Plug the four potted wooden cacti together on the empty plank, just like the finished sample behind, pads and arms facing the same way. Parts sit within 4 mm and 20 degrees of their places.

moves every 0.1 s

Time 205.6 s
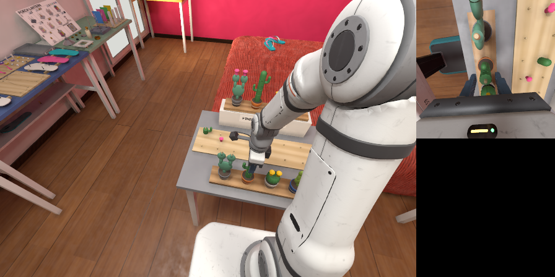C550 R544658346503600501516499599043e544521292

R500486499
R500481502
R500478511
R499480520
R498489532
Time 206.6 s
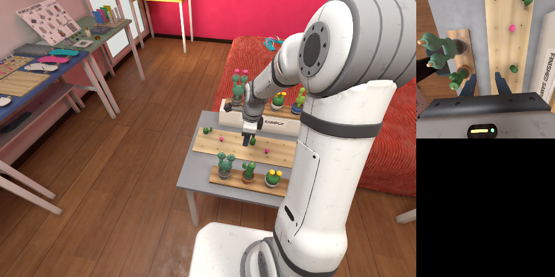C550 R539649373503600500516499599043e542526304

R473511537
R472512535
R470512533
R469512532
R469512532
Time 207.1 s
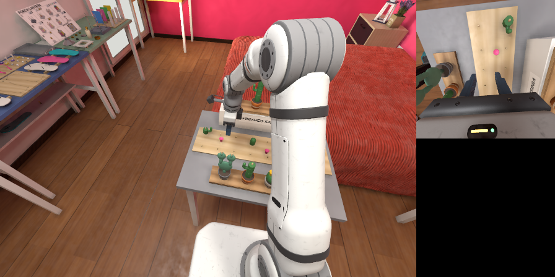C550 R524656392503600500516499599043e534536320

R468511533
R467511533
R467512533
R466514534
R467516533
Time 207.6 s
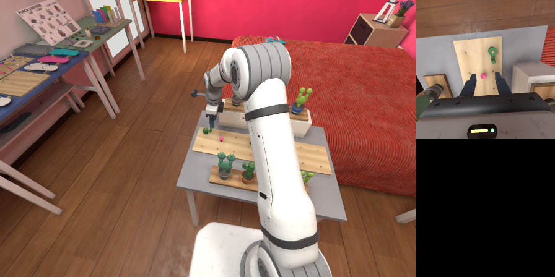C550 R506662410503600500516499599043e525551334

R474526524
R484535513
R493539505
R499537501
R501531500
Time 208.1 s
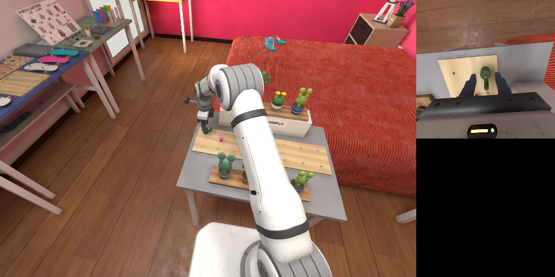C550 R498680417503600500516499599043e519566343

R501523499
R501514499
R501508499
R501504500
hold
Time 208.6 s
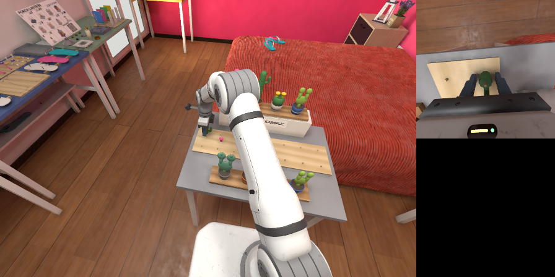C550 R498687417503600501516499599043e519570345

hold
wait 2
R500500499500500500492
hold
R501500499
hold
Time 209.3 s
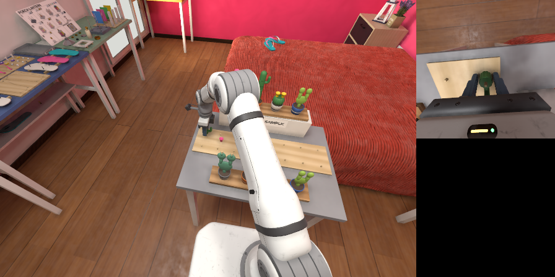C550 R498688416503600501516499599035e519570345

R500500500500500500492
hold
R500500500500500500492
hold
R500500500500500500492
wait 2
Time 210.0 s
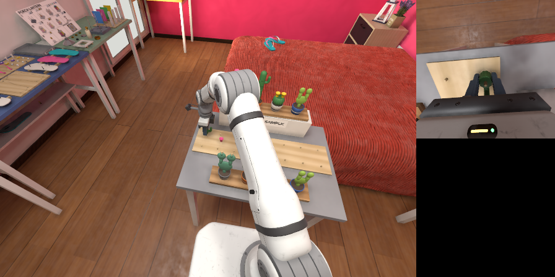C550 R499688416503600501516499599027e519570345

hold
R500498500
R500497499
R500494500
R500492500
R500486500
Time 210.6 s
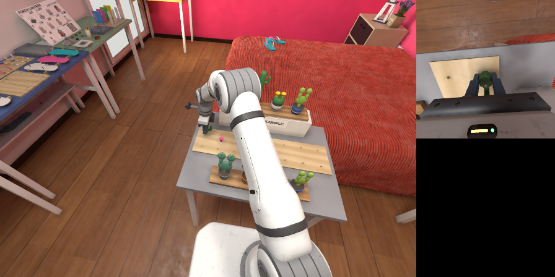C550 R499685416503600501516499599027e519569344

R500481499
R499473499
R498467499
R499460500
R500455502
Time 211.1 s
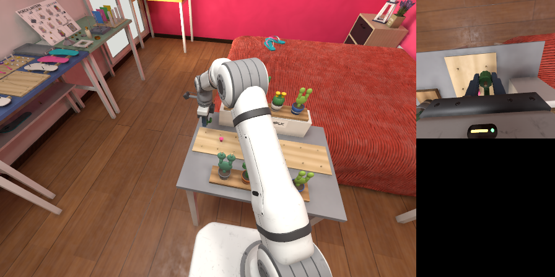C550 R498668416503600501516499599027e520561340

R500451501
R500450499
R500451497
R503455494
R513466484
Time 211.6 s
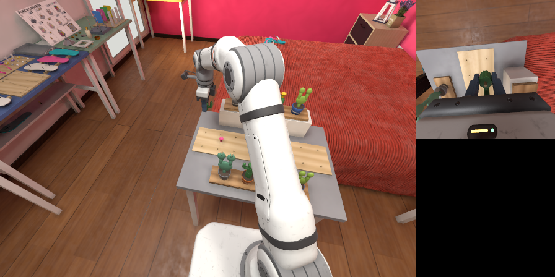C550 R499643414503600501516499599027e523549331

R524478473
R531489467
R532497465
R533501465
R534500465
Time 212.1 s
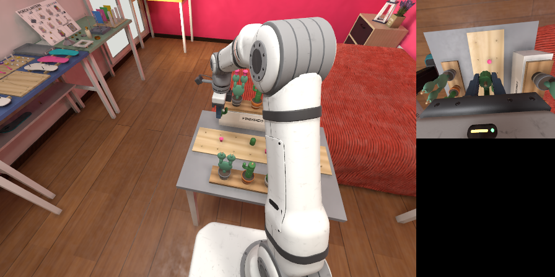C550 R516639397503600501516499599027e531535317

R534498464
R534498463
R533498463
R533499464
R531499462
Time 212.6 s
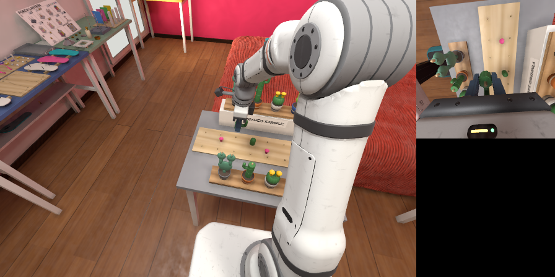C550 R534638377503600501516499599027e540525302

R528499460
R522499457
R517498456
R512497456
R508497458
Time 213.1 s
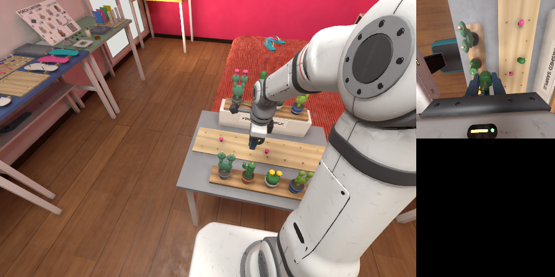C550 R543638354503600501516498599027e544518284

R504501465
R502505475
R501507486
R500507495
R500504500
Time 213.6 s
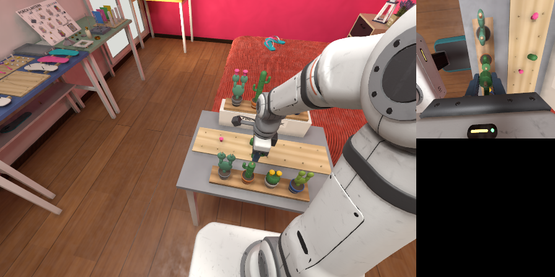C550 R544640345503600501516499599027e544517276

hold
R501500500
R500501500
hold
hold
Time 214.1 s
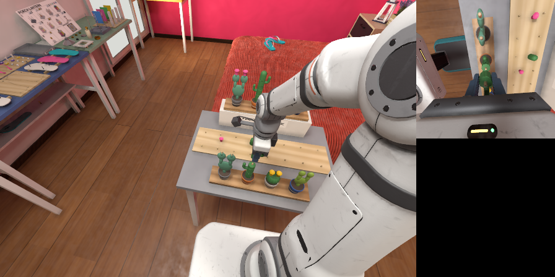C550 R544641345503600501516499599027e544517277

R500499500
hold
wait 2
R500505501
R500512501
R500517501
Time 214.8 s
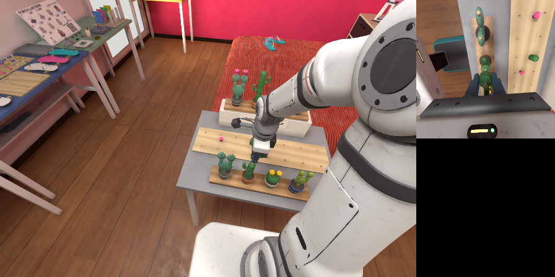C550 R544644346503600500516499599027e544517279

R500518500
R500516500
R500512500
R500507500
R500504499
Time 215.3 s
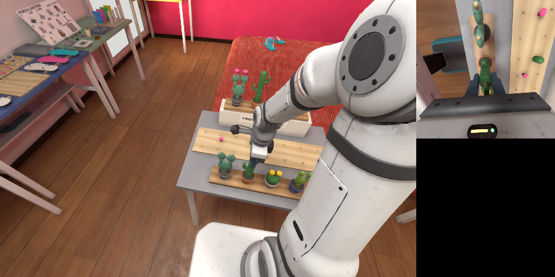C550 R544650346503600501516499599027e544519285

R500503499
R500502500
hold
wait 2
R500501500
R499503500
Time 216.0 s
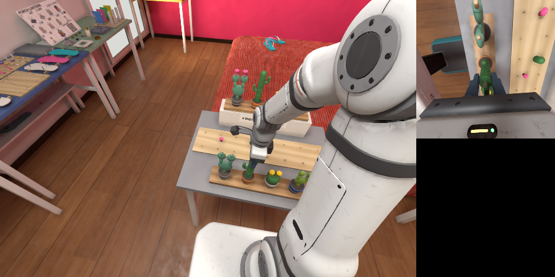C550 R544651346503600501516499599027e544519286

R499503500
R500503500
R501502499
R501502499
hold
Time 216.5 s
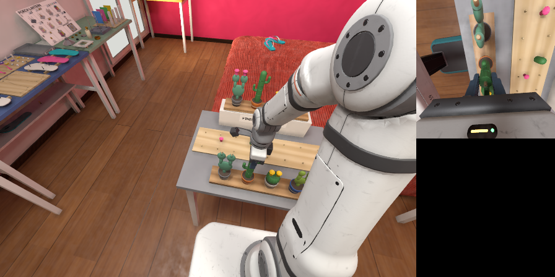C550 R544653345503600501516499599027e544519288

hold
hold
R500500500500500500516
hold
hold
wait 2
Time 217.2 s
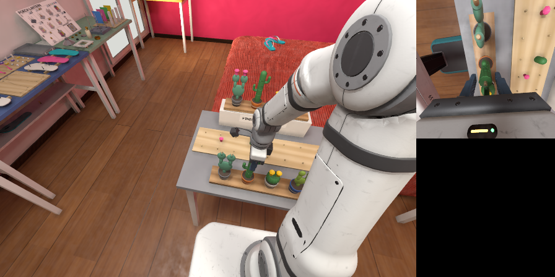C550 R544653345503600501516499599043e544519288

hold
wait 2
R500497500
R500493500
R500487500
R500482501
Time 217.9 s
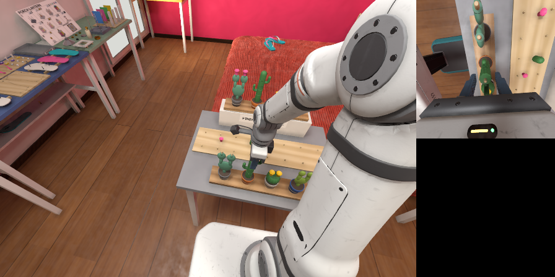C550 R544649346503600501516499599043e544519285

R501478504
R503476509
R505483522
R508493534
R510502542
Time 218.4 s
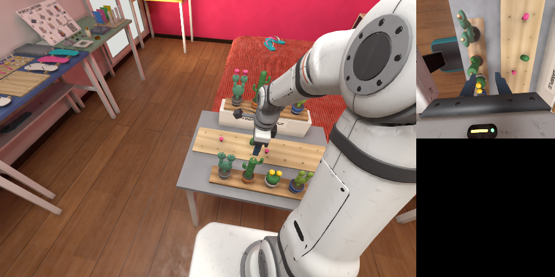C550 R547641357503600500516499599043e545518285

R511506543
R513510542
R513515540
R512519538
R510522537501500500500
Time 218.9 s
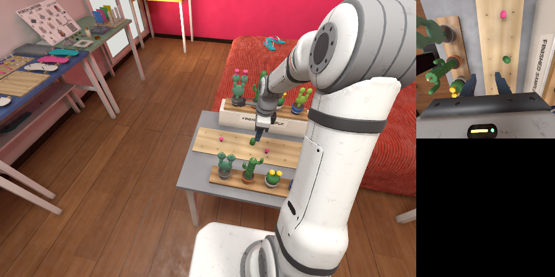C550 R553649378503600500516500599043e547527305

R509524537
R509525538
R509528535
R509532529
R506537518
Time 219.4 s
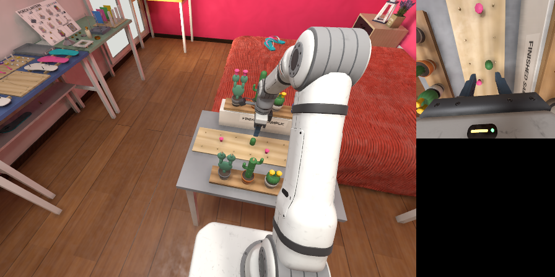C550 R558664396503600500516499599043e551540325

R503540508
R500537502
R499533500
R499526500
R499521500
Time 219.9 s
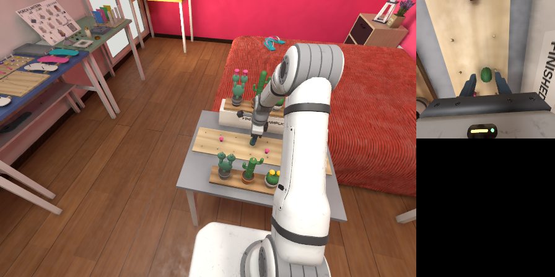C550 R558682397503600501516499599043e552551335

R500513500
R501507500
R501503500
R500502500
hold
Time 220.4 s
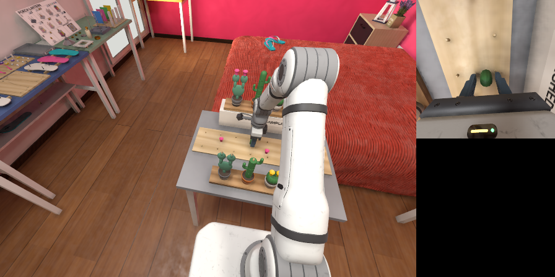C550 R558685397503600501516499599043e552553338

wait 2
R501500500500500500492
R502500500
hold
R500500500500500500492
hold
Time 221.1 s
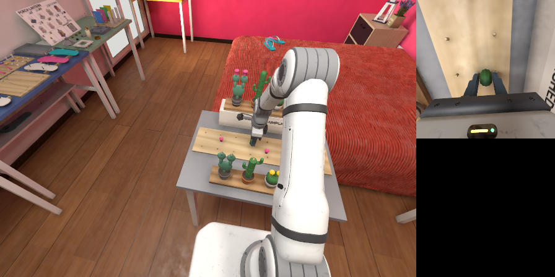C550 R559685397503600501516499599030e552553338

R500500500500500500492
hold
R500499500500500500492
hold
R500499500500500500492
hold
R500500500
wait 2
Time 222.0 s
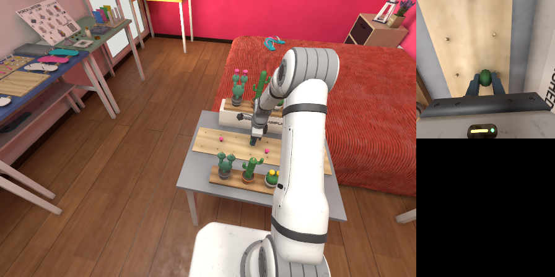C550 R559685397503600501516499599026e552554338

R500498500
R500496500
R500494500
R500493500
R501489501
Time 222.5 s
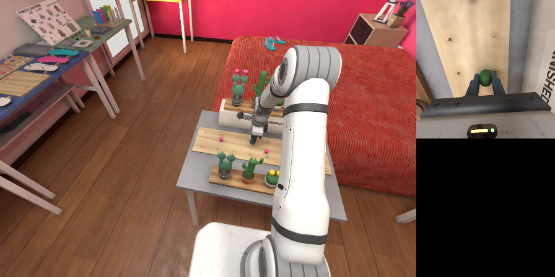C550 R559683398503600501516499599026e552552337

R501483501
R501475500
R500468499
R499460500
R498455500
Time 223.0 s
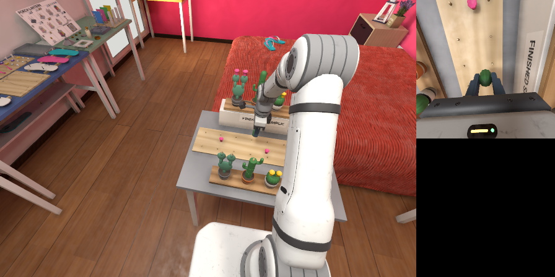C550 R559666398503600501516499599026e551544330

R500454499
R502455499
R502454500
R499452500
R498451498
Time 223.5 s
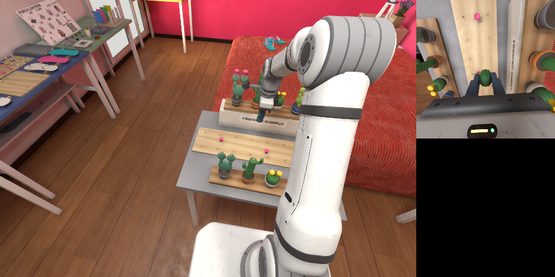C550 R559641398503600501516499599026e550534318

R497454493
R495467480
R492481466
R489491456
R488496454
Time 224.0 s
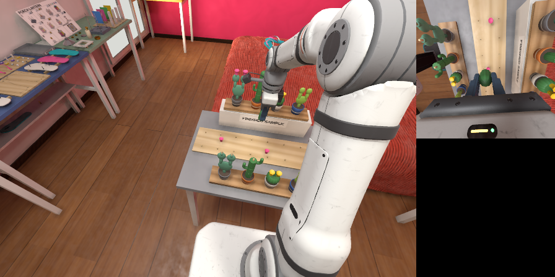C550 R555628382503600501516498599026e548525302

R488498454
R488498454
R487498454
R487498456
R487499459
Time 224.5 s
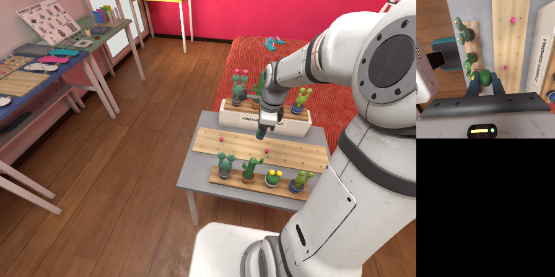C550 R548627358503600501516498599026e545517281

R487500463
R490503471
R493506479
R496506488
R498505495
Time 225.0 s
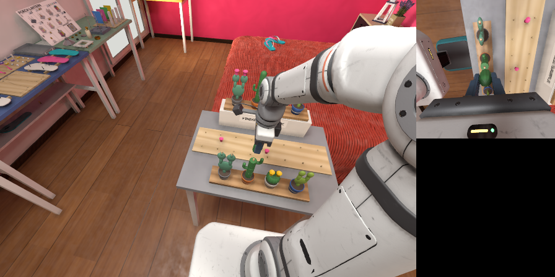C550 R544630346503600501516499599026e544516269

R500504499
hold
R500501499
hold
R500500500
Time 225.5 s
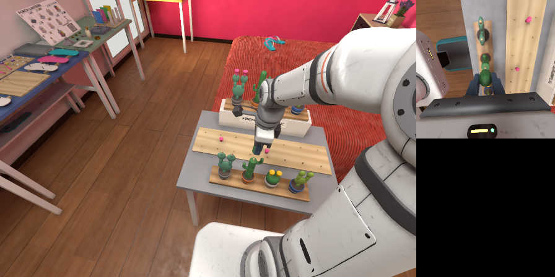C550 R544631346503600501516499599026e544516270

hold
hold
hold
R500506499
R499512498
R499517499
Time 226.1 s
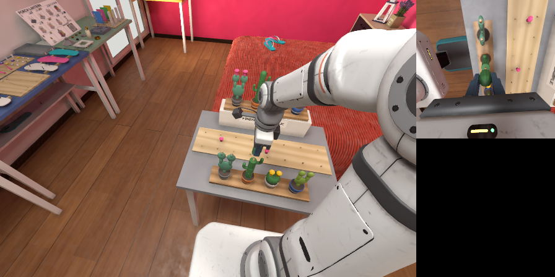C550 R544633346503600501516499599026e544516271

R499518500
R500516500
R500512499
R500507499
R500504500
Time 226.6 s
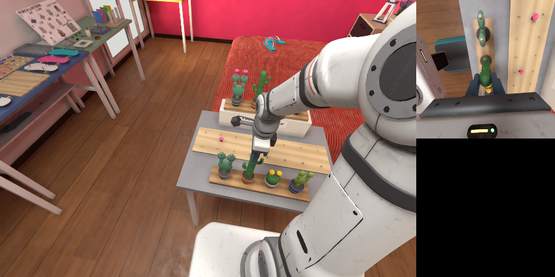C550 R544641345503600501516499599026e544517277

R500503500
R501502500
hold
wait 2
R500502500
R500504500
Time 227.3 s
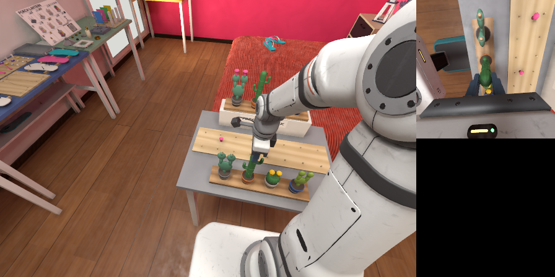C550 R544642346503600501516499599026e544517278

R500505500
R500506500
R500507500
R500507499
hold
hold
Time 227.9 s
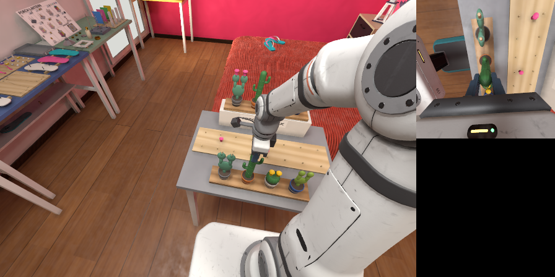C550 R544642346503600501516498599026e544517278

hold
R500504500
R499502500
R500500500
R500498500
R501497500
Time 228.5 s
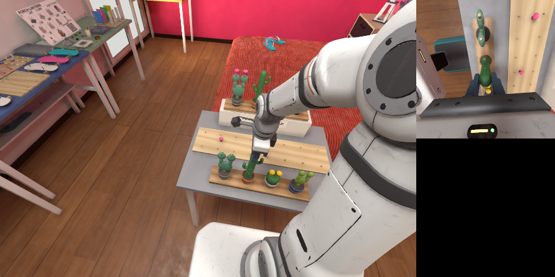C550 R544641346503600501516499599026e544517277

R501498501
R501500500
R500502500
R500502500
R500503500
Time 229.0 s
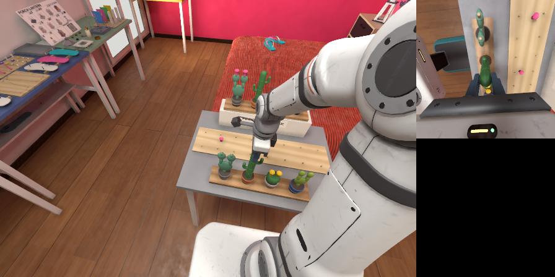C550 R544642346503600501516499599026e544517278

hold
hold
hold
R500501499
R500503500
R500503500
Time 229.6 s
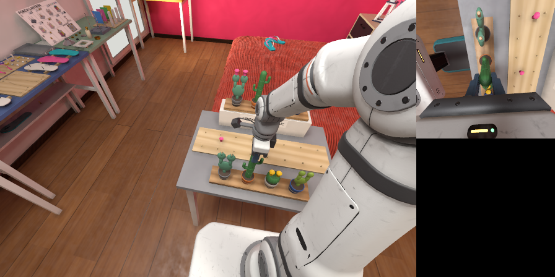C550 R544643346503600501516499599026e544517279

R500503500
hold
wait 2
R500500500500500500517
hold
hold
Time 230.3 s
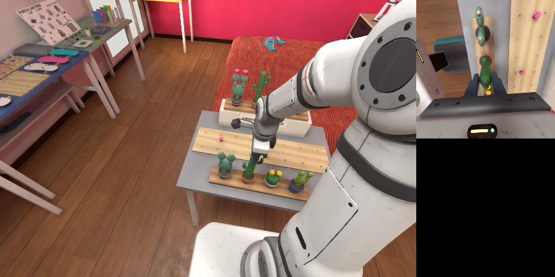C550 R544643346503600501516499599034e544517279

hold
hold
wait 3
R500497500
R499493500
R499488499
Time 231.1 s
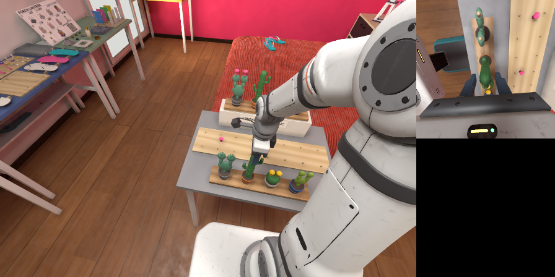C550 R544642346503600501516499599043e544517278

R501484500
R505481506
R510481514500500500494
R517488523
R523498530
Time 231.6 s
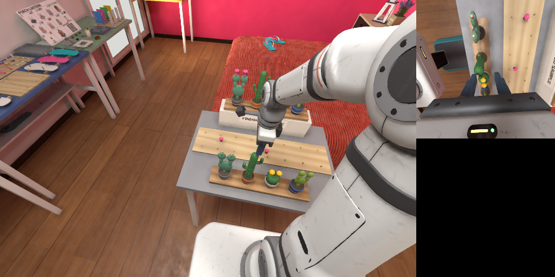C550 R548634351503600501516499599037e545517277

R526508535
R527514536
R525521533
R522527530
R519532526
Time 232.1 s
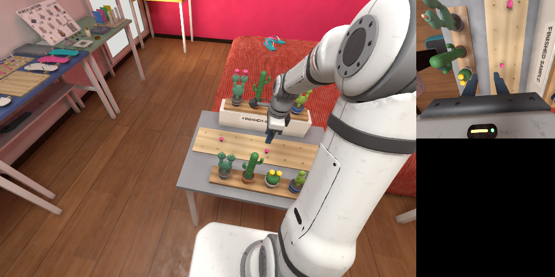C550 R561642369502600500516499599037e550523297

R517535523
R516535521
R517535520
R517536518
R516537516
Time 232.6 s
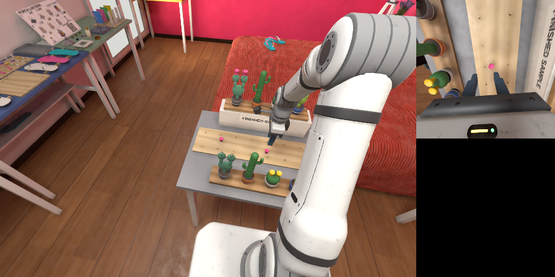C550 R571661380503600500516499599037e557534316

R510539511
R504540506
R502536501
R502530500
R501525499
